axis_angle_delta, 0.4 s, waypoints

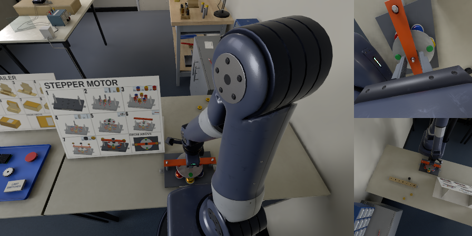R 276 77 103, -1 -1 -100, 100 0 -1, 34. Base. Head -3 53. Camera 15 149 758, 60 -4 -80, -6 -100 0

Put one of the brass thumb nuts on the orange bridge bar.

position: 1.4 0.7 3.7; rotation: 0.69 0.59 -0.42 6.2
base: 0.0 0.0 0.0
head: 0.1 0.0
